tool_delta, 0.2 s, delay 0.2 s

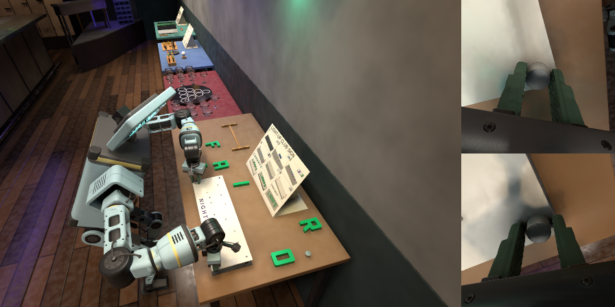R -80 958 512, -1 100 0, 6 0 -100, 32. L -207 959 975, 0 100 1, -97 -1 25, 25. Base. Camera 1018, -1 62 78, 100 2 0

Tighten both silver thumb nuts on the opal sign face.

R500500500500500500482 L500501500500500500488
